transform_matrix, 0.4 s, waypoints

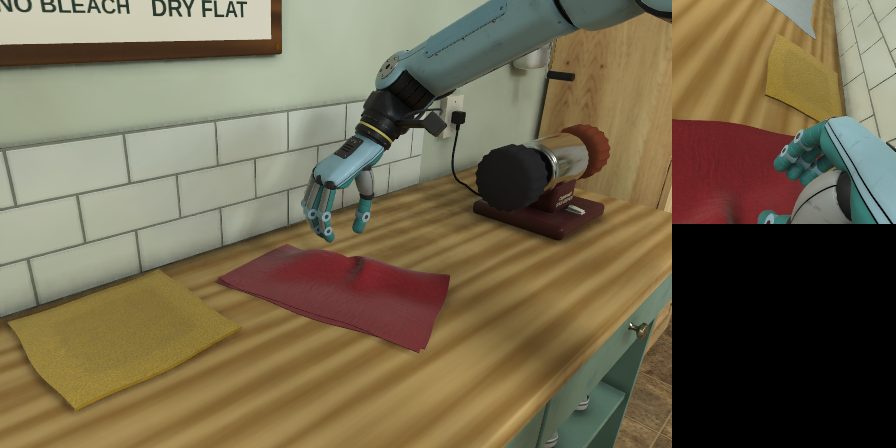R 701 -525 974, -1 -1 -100, 85 52 -1, 38, tips 15 21 124, 21 73 125, 4 73 126, -12 74 122, -27 76 110. Camera 710 195 1285, 0 -92 -39, -100 -2 3
matrix: -0.525 0.851 -0.008 0.701 0.851 0.525 -0.007 -0.525 -0.002 -0.011 -1.000 0.974; gripper: 0.038; thumb: 0.015 0.021 0.124; index: 0.021 0.073 0.125; middle: 0.004 0.073 0.126; ring: -0.012 0.074 0.122; little: -0.027 0.076 0.110

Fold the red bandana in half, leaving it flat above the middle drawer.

matrix: -0.566 0.824 -0.003 0.671 0.824 0.566 -0.001 -0.528 0.001 -0.003 -1.000 0.978; gripper: 0.039; thumb: 0.015 0.020 0.125; index: 0.020 0.074 0.125; middle: 0.004 0.074 0.126; ring: -0.013 0.074 0.122
